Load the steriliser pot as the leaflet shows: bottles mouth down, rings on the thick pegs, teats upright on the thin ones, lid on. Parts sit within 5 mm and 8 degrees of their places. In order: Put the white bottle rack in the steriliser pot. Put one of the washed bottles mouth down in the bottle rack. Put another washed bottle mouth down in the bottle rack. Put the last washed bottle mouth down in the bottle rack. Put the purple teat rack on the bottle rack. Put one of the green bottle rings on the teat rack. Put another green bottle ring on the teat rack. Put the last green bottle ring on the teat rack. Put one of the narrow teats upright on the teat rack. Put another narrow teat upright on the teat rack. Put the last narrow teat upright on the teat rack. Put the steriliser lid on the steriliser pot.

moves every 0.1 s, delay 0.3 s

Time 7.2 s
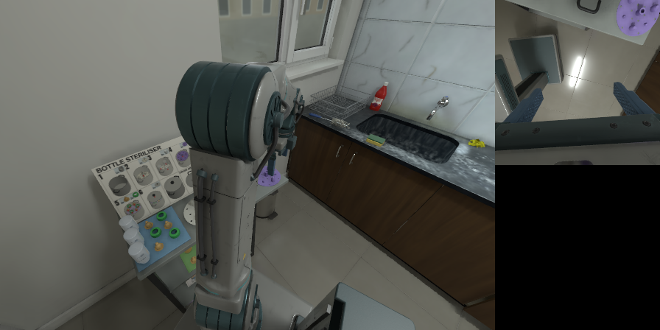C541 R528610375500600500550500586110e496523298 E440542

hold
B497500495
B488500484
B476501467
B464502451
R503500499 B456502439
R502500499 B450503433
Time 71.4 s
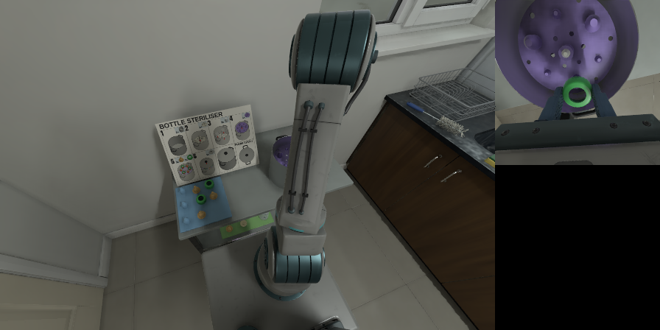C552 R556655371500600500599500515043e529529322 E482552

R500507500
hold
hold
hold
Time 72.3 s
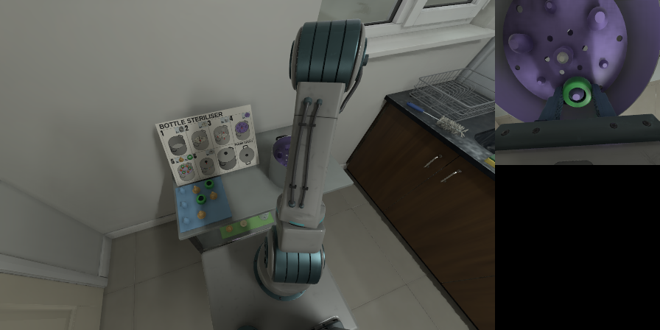C552 R556661371500600500599500515057e531531325 E482552

R499480500
R498470500
R497465499
R487468499499501500500
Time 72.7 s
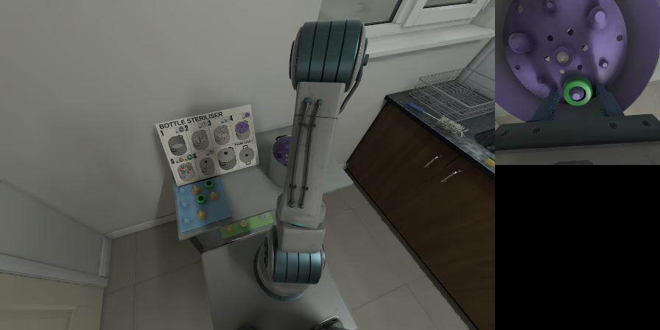C552 R556659371500600500599500515055e530530323 E482552

R470475498499502500500
R455484497500503500503
R447491496500504500500
R445497496500504500500
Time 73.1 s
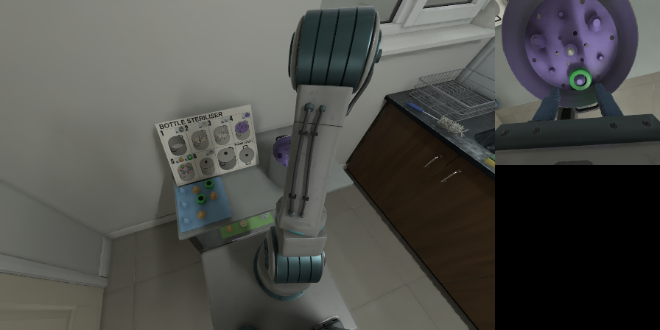C552 R552646371500600500599500514055e526524312 E482552

R444500497500504500500
R444505497500504500500e479501498
R444511498500504501500e477504504
R445517499500503501503
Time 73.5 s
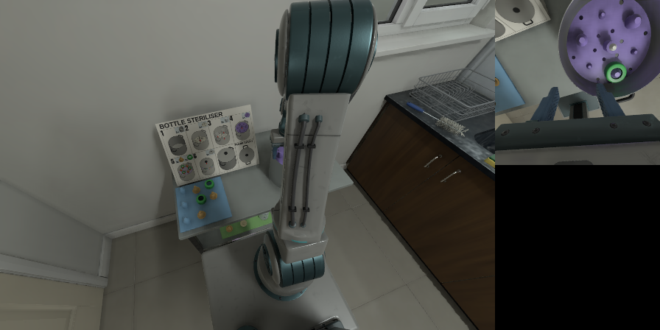C552 R529642369500600500600500508058e519522306 E482552

R447521499500503501500
R450524498500504500500
R450527497500504500500
R452529497500504501500
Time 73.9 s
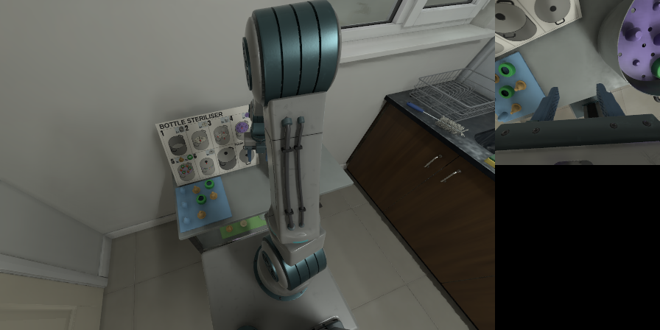C552 R509646368500600500600500503060e511524308 E482552

R454531497500503501500
R455534498500504500500
R453536499500504500500
R455536500500503501500
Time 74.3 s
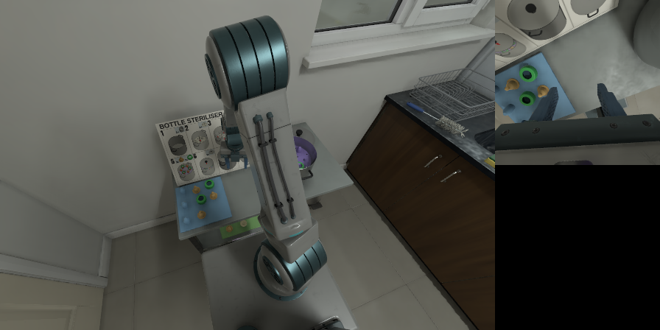C552 R487658367500600500600500497061e499530315 E482552

R459535500500503501500
R468528500501503501500
R478518500501502500500
R489508500
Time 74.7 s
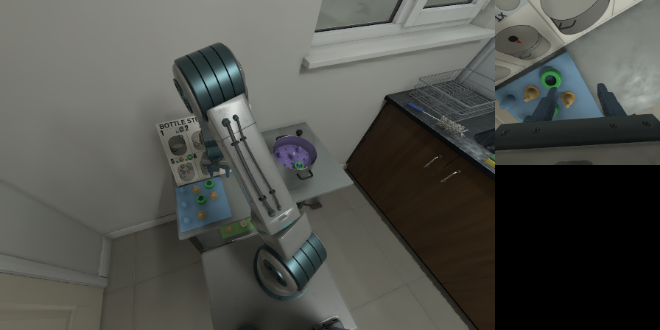C552 R468673367500600499600500492061e484540322 E482552

hold
hold
hold
hold
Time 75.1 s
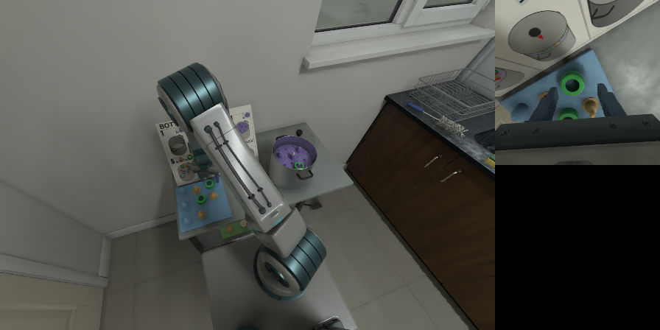C552 R458681367500600500599500489061e475548324 E482552

hold
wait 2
R497511500
R494521499
R495522499
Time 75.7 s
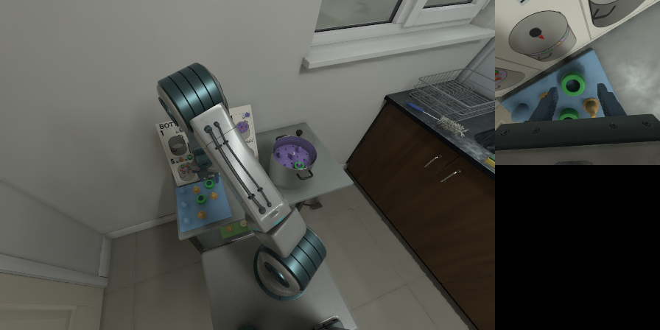C552 R458681367500600500599500489061e476548324 E482552

R498515500
R500508500
hold
hold
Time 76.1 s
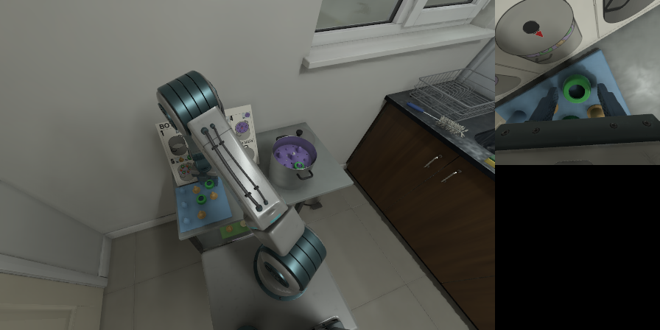C552 R456689366500600500599500489061e473552327 E482552

R501499500500500500471
hold
R500500500
hold
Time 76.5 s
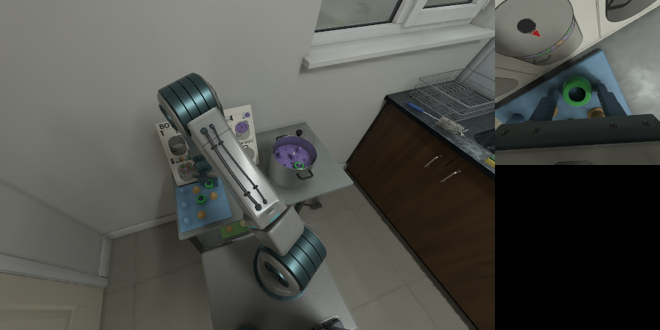C552 R456690367500600500599500489058e472554328 E482552

R500498500
R500490500
R500479501
R500467501
R500461501
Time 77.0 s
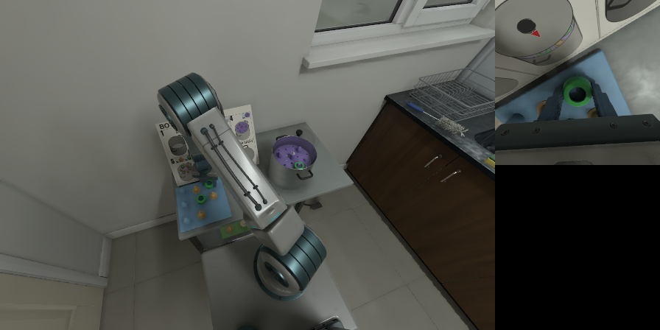C552 R456689366500600500599500489044e473553327 E482552

R499466499
R500477499
R499489499
hold
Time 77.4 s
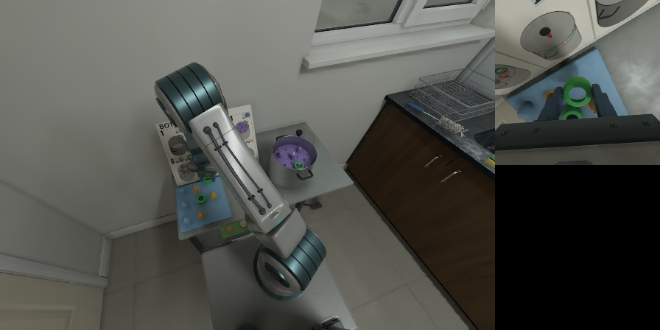C552 R456678367500600500599500489044e476546322 E482552

hold
hold
R508490502500502500500
R517481505500504500500
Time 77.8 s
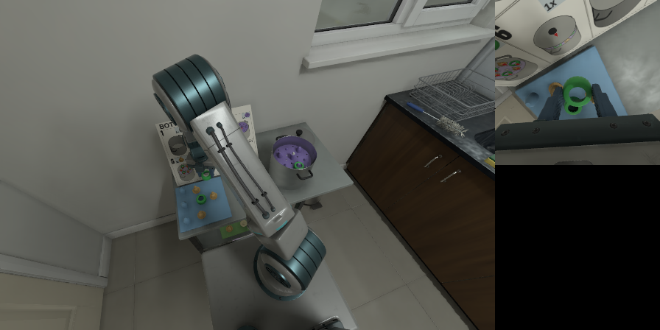C552 R455671366500600500599500489044e478542319 E482552

R531475509500505501500
R542475513499506500500
R548475514499507500500
R549477513500507500500
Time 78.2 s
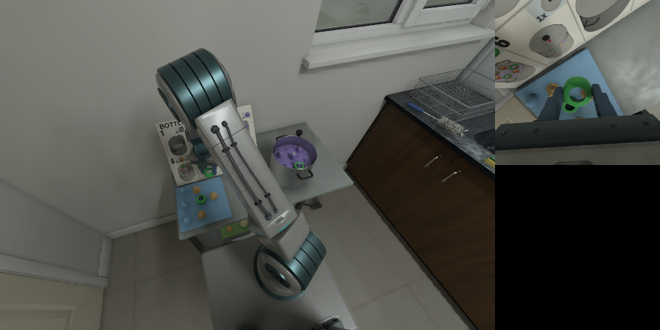C552 R460666368500600500599500486044e480540317 E482552

R550479513500507500500
R551481513500507499500
R550481513500507499500
R550481512500507500500
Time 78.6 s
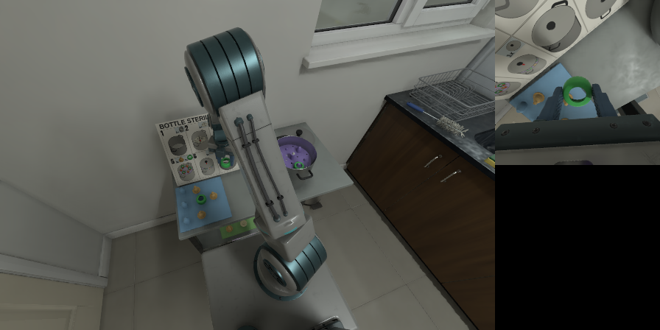C552 R480656374499600500597501476044e492533316 E482552

R551481513500507500500
R552482514500507500500
R553484514500507499500e515499504
R554486514500507499500e514501507
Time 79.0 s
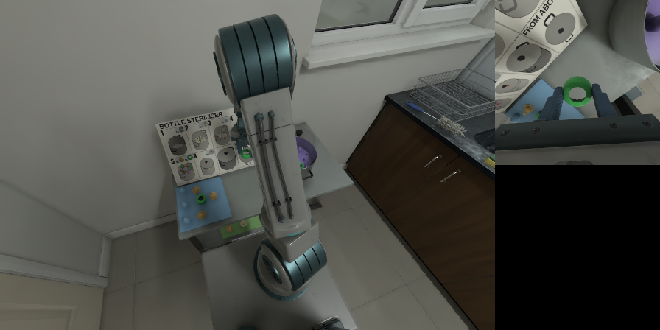C552 R502648379499600500594501466044e503529315 E482552

R554488514500506500500e515503510
R554489514500507500500
R553491513500507500500
R552493512500507500500
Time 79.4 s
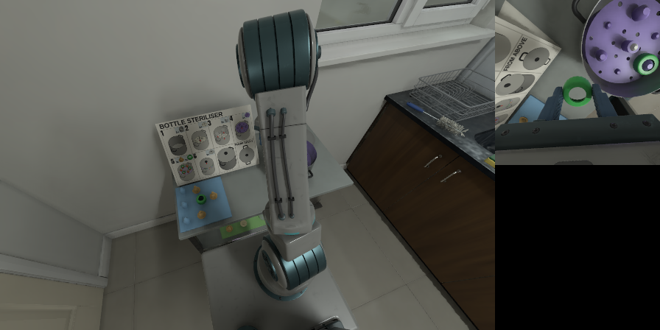C552 R528640386500600500590500456044e512528318 E482552

R550500513500506499500
R545508514500506499500
R533520513500506500500
R521529509500505500500
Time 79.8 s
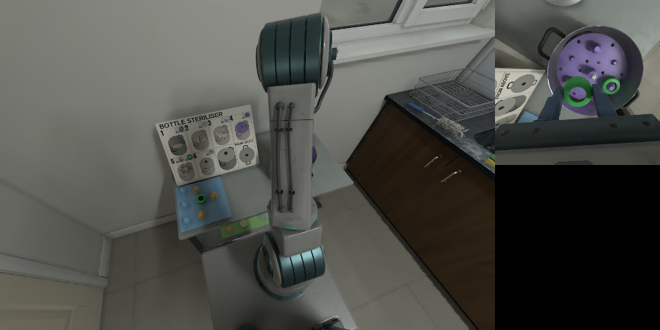C552 R547637390499600500585501448044e517530322 E482552

R510535504501503500500
R504536500
R501530499
R500522500
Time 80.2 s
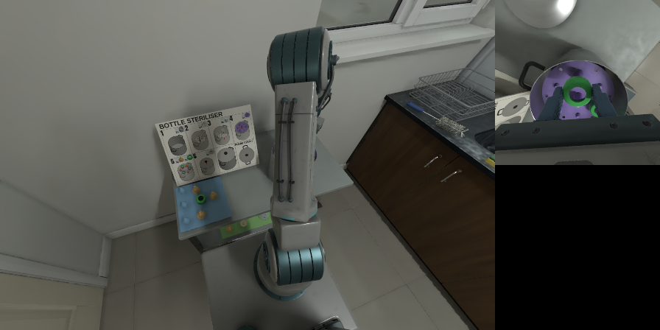C552 R560649395499600499581500441044e524538335 E482552

R500515501
R501511501
R501507500
hold
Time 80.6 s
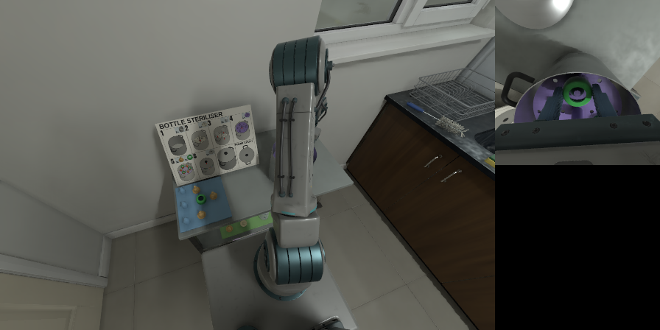C552 R560659395499600500581500441044e525542339 E482552

hold
hold
hold
R500500500500500500515
R500500500500500500510
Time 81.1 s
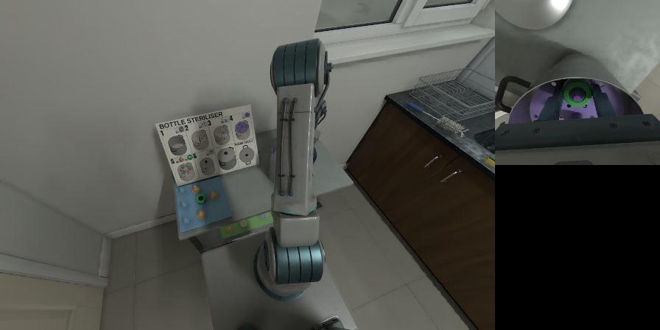C552 R561661395499600500581501441044e525543340 E482552

R500498501
R500488502
R499476502
R497466499
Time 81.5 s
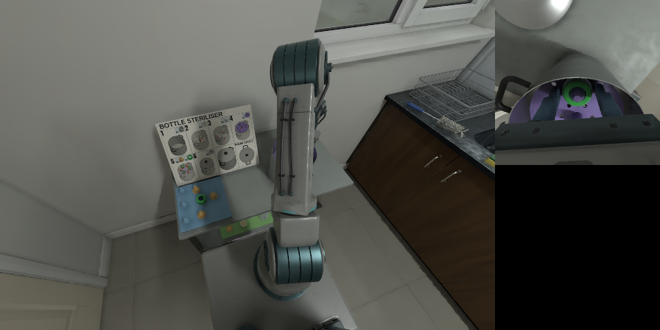C552 R561661395499600500581501441054e525543341 E482552

R493463496
R479469490500499500504
R466478484500497499500
R455487479499497500500
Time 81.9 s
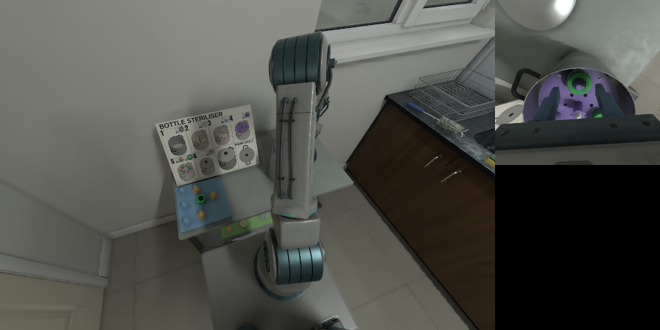C552 R560650395499600500581501441054e524539336 E482552

R451493478499497500500
R450497478500497500500
R449498478500497500500
R450502478500497500500
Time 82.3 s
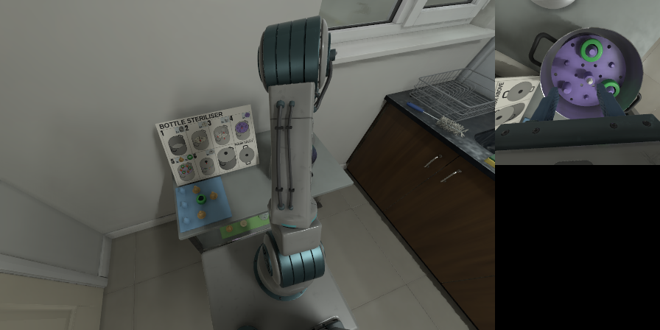C552 R545642388500600500583500444058e518531325 E482552

R451507478499497500505
R452511477499497500500
R452513476500496501497
R452515478500496501500e482500491
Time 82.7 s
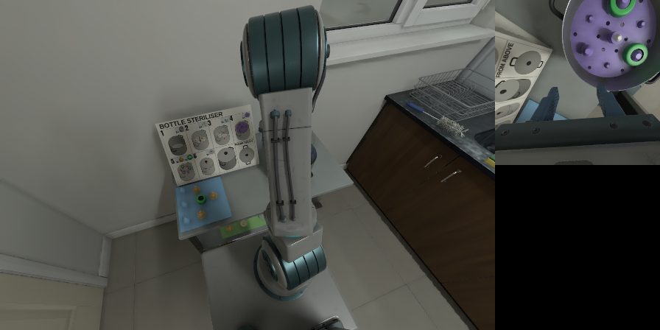C552 R523642379500600500585500448059e512526314 E482552

R452517480500497500500
R451521482500497500500
R451524481500497500500
R453526480500497501500
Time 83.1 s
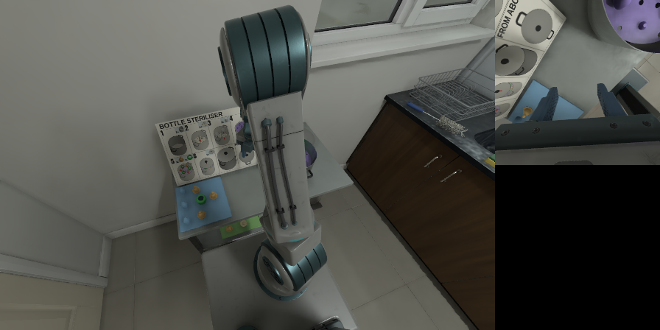C552 R502648369500600500588500452060e505525309 E482552

R454527479500497501500
R455528480500497500500
R455529481500496500500
R456530482500496501500
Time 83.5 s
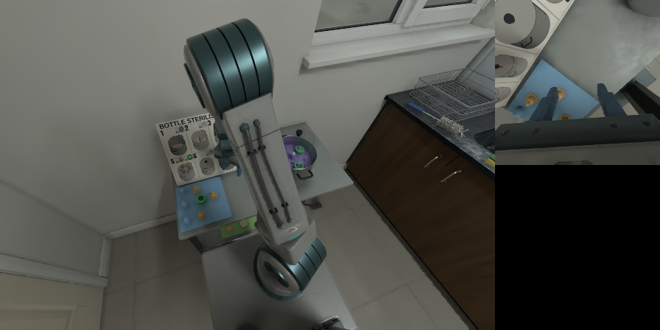C552 R480660360500600500590500456060e492530310 E482552

R458530483500497501500
R461529484500498500500
R465527485500497500500
R474519488
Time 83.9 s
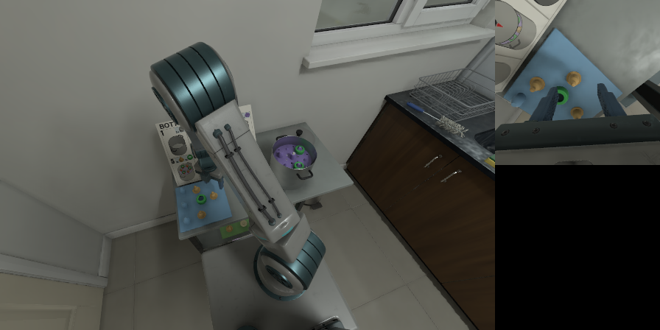C552 R463671353500600500592500460060e482536311 E482552

R485511493500499501500
R494504497
hold
R500500500
